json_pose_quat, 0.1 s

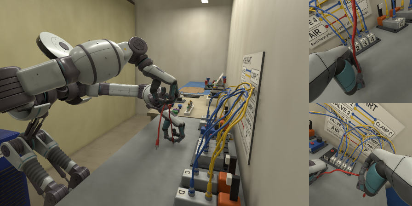R 829 -145 251, 5 0 -100, 100 0 5, 0, tips 24 47 134, 28 66 136, 9 56 79. L 835 19 17, 2 -13 -99, -99 13 -3, 0, tips 24 -43 132, 28 -70 135, 8 -54 87. Base. Camera 1027 -892 433, -30 93 -22, 95 32 1
{"right": {"position": [0.829, -0.145, 0.251], "rotation": [0.019, 0.707, 0.706, 0.016], "gripper": 0.000, "thumb": [0.024, 0.047, 0.134], "index": [0.028, 0.066, 0.136], "middle": [0.009, 0.056, 0.079]}, "left": {"position": [0.835, 0.019, 0.017], "rotation": [0.037, 0.656, -0.752, 0.055], "gripper": 0.000, "thumb": [0.024, -0.043, 0.132], "index": [0.028, -0.070, 0.135], "middle": [0.008, -0.054, 0.087]}, "base": [0.000, 0.000, 0.000]}

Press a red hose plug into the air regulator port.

{"right": {"thumb": [0.025, 0.055, 0.130], "index": [0.029, 0.057, 0.131]}, "left": {"thumb": [0.025, -0.051, 0.128], "index": [0.029, -0.060, 0.130], "middle": [0.008, -0.054, 0.083]}}
